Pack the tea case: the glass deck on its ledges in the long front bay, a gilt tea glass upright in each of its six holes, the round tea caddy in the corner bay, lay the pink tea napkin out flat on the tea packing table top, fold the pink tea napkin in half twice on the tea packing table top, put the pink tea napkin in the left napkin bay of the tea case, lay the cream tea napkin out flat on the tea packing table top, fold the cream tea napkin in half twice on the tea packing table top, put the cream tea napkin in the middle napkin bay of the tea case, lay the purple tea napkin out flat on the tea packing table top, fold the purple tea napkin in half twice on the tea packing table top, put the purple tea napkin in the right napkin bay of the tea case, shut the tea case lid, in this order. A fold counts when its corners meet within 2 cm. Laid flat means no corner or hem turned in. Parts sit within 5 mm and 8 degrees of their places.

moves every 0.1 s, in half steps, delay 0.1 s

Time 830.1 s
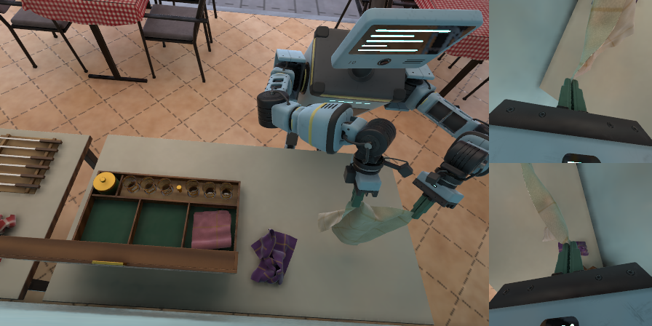C560 R588669315509591459483461409002e532651384 L643684312472583451483546587002e718672376

R480516496493496507500 L499472492500506478500
R482516498493496509500 L499472492500506478500
R482518498495494508500 L499472492500508478500
R484516497495494506500 L499474492500506482500
R486514497495496506500 L497476494501504484500
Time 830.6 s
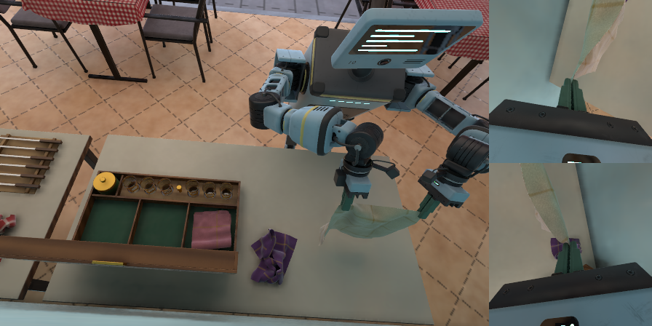C560 R583674314505589454491454411002e526654385 L642677310486587453498547588002e708663374

R490508497 L498484496501504488500
R496504498498498502500 L498490498501504492500
hold
hold
R500500500
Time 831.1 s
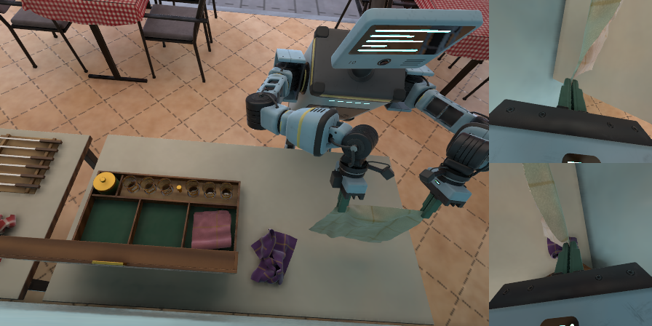C560 R581675313504588452493453412002e525655385 L642674309491588454503546589002e705660373

hold
hold
hold
hold
hold
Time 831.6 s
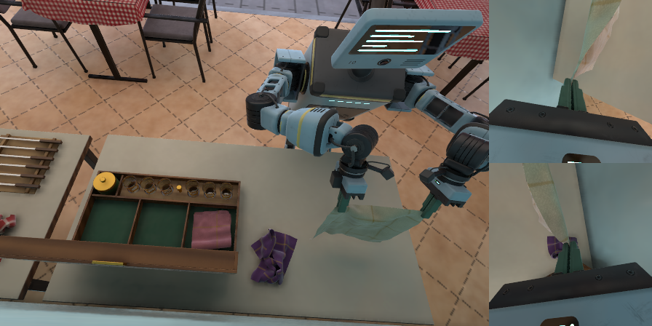C560 R581675313504588452493453412002e525655385 L642675309490588454503546589002e705660373

hold
hold
hold
hold
hold
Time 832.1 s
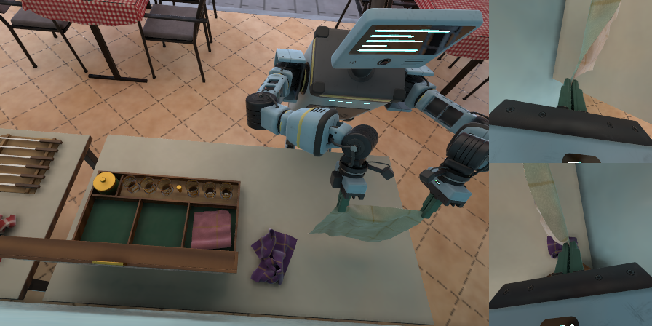C560 R581675313504588452493453412002e525655385 L642675309490588454503546589002e705660373

hold
hold
hold
hold
hold
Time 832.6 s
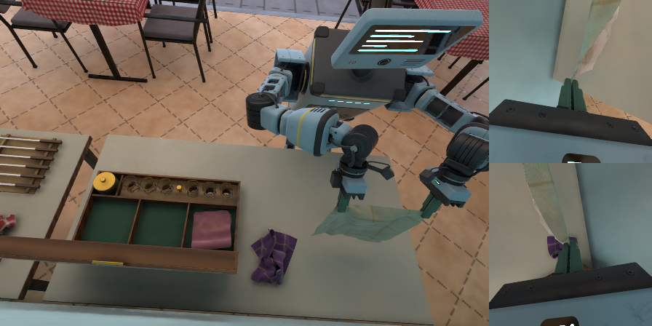C560 R581675313504588452493453412002e525655385 L642675309490588454503546589002e705660373

hold
hold
hold
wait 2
B497500500
B486501500
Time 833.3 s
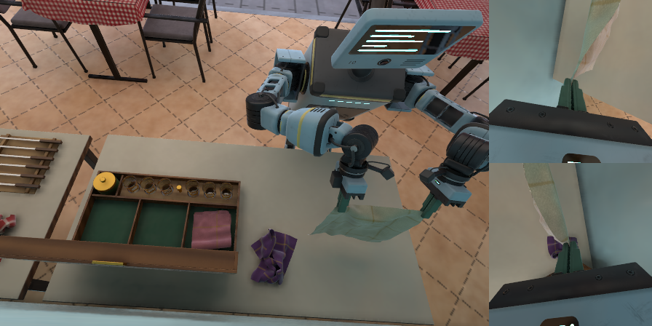C560 R581675313504588452493453412002e525655385 L642675309490588454503546589002e705660373

B470503500
B456505500
B450505500
B450505500
B458504500
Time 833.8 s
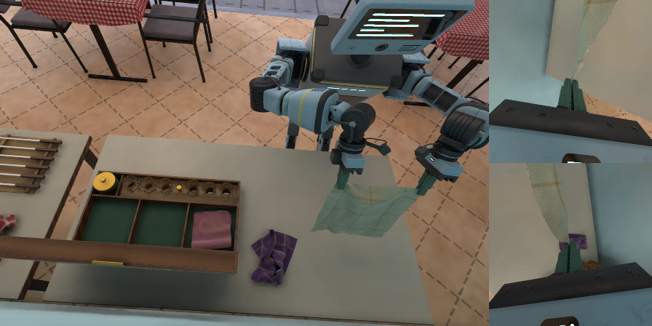C560 R585675337504588452493452412002e529655408 L646674333490588454503547588002e708660396

B471503500
B488501500
hold
hold
hold
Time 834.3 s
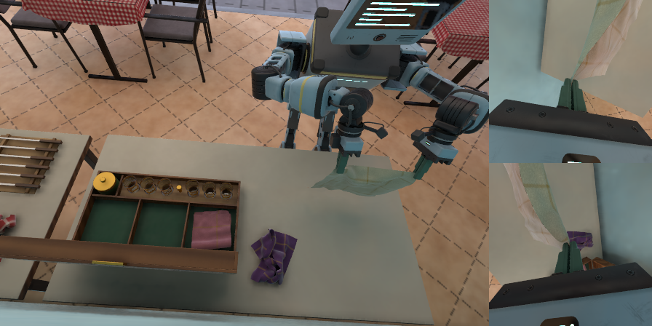C560 R586675343504588452493453412002e530655416 L647675340490588454503546589002e710660404

hold
hold
hold
hold
hold
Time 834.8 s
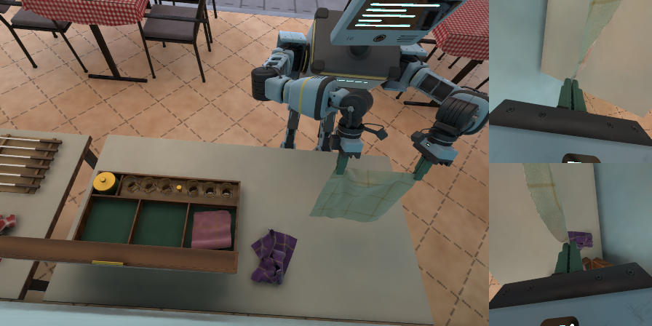C560 R586675343504588452493453412002e530655415 L646675339490588454503546589002e709660403

hold
hold
hold
hold
hold
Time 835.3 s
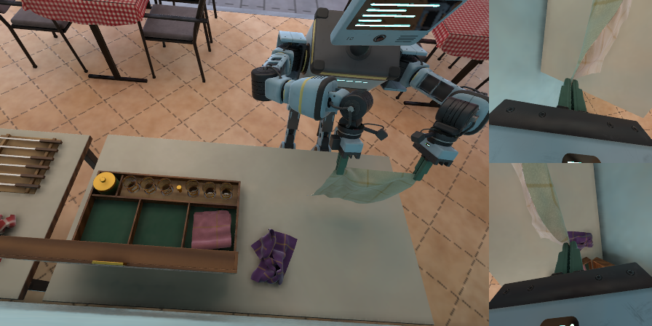C560 R586675343504588452493453412002e530655415 L647675339490588454503546589002e709660404

hold
hold
hold
hold
hold
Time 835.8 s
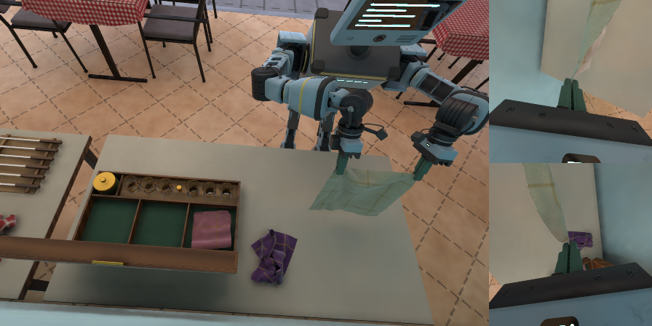C560 R586675343504588452493453412002e530655415 L647675339490588454503546589002e709660404

hold
hold
hold
hold
hold
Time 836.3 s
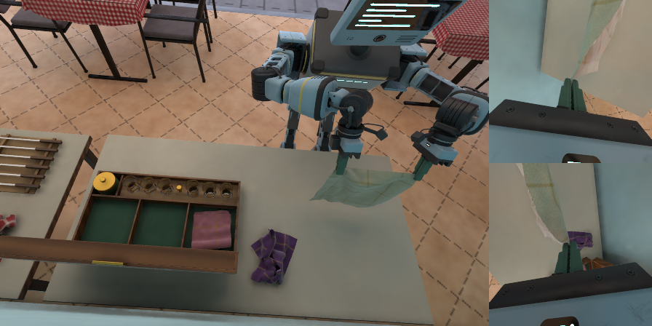C560 R586675343504588452493453412002e530655415 L647675339490588454503546589002e709660404

hold
hold
hold
hold
hold
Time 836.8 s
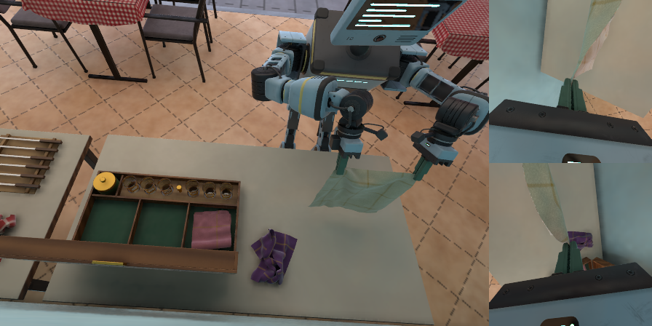C560 R586675343504588452493453412002e530655415 L647675339490588454503546589002e709660404

hold
hold
hold
hold
hold
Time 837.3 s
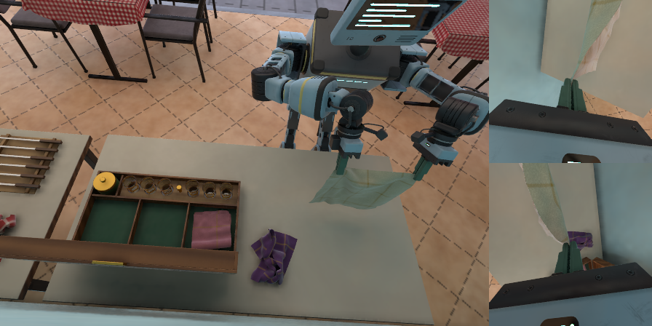C560 R586675343504588452493453412002e530655415 L647675339490588454503546589002e709660404

hold
hold
hold
hold
R500504496 L500504496
